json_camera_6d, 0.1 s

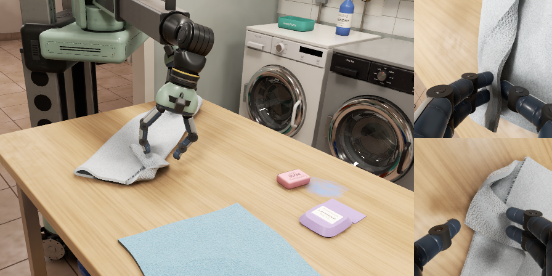R -97 24 906, -30 93 23, -94 -25 -24, 51, tips 0 -34 145, 12 34 146, -12 34 146. L -55 -135 1214, 27 95 -14, -89 30 33, 4, tips 0 24 144, 12 4 145, -12 3 145. Camera 452, 5 -91 -42
{"right": {"position": [-0.097, 0.024, 0.906], "rotation": [0.171, 0.286, -0.943, -0.938, -0.246, -0.245], "gripper": 0.051, "thumb": [0.000, -0.034, 0.145], "index": [0.012, 0.034, 0.146], "middle": [-0.012, 0.034, 0.146]}, "left": {"position": [-0.055, -0.135, 1.214], "rotation": [-0.358, -0.032, -0.933, -0.893, 0.303, 0.333], "gripper": 0.004, "thumb": [0.000, 0.024, 0.144], "index": [0.012, 0.004, 0.145], "middle": [-0.012, 0.003, 0.145]}}

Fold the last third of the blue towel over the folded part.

{"right": {"position": [-0.102, 0.040, 0.912], "rotation": [0.162, 0.295, -0.942, -0.940, -0.243, -0.238], "gripper": 0.050, "thumb": [0.000, -0.034, 0.146], "index": [0.012, 0.034, 0.147], "middle": [-0.012, 0.034, 0.147]}, "left": {"position": [-0.055, -0.135, 1.214], "rotation": [-0.359, -0.031, -0.933, -0.893, 0.303, 0.333], "gripper": 0.000, "thumb": [0.000, 0.020, 0.143], "index": [0.012, 0.007, 0.143], "middle": [-0.012, 0.007, 0.143]}}
